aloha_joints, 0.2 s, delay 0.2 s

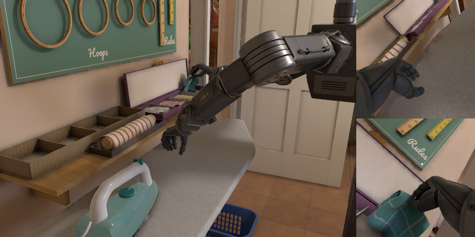R joints 50 32 -33 47 -8 10 53, 779 -357 1076, 83 9 -55, 55 6 83, 0, tips 13 35 103, 17 48 105, 3 48 105, -11 43 102, -23 45 92. L joints 111 76 -147 108 67 -9 23, 477 339 952, 10 -12 -99, -91 39 -14, 26, tips 12 -20 104, 18 -59 105, 3 -59 105, -11 -59 102, -24 -60 92. Torso joints 818. Base. Camera -2 1170 1366, 47 -83 -30, -87 -50 0
[1.940, 1.331, -2.569, 1.878, 1.177, -0.154, 0.404, 0.32, 0.012, -0.020, 0.104, 0.018, -0.059, 0.105, 0.003, -0.059, 0.105, -0.011, -0.059, 0.102, -0.024, -0.060, 0.092, 0.869, 0.564, -0.571, 0.822, -0.144, 0.168, 0.923, 0.00, 0.013, 0.035, 0.103, 0.017, 0.048, 0.105, 0.003, 0.048, 0.105, -0.011, 0.043, 0.102, -0.023, 0.045, 0.092, 0.818, 0.000, 0.000, 0.000]

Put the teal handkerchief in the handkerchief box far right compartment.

[1.940, 1.331, -2.569, 1.877, 1.175, -0.155, 0.405, 0.32, 0.012, -0.020, 0.104, 0.018, -0.059, 0.105, 0.003, -0.059, 0.105, -0.011, -0.059, 0.102, -0.023, -0.060, 0.092, 0.707, 0.597, -0.456, 1.038, -0.140, 0.051, 0.877, 0.00, 0.015, 0.049, 0.097, 0.017, 0.039, 0.102, 0.004, 0.043, 0.103, -0.011, 0.043, 0.102, -0.023, 0.045, 0.092, 0.818, 0.000, 0.000, 0.000]
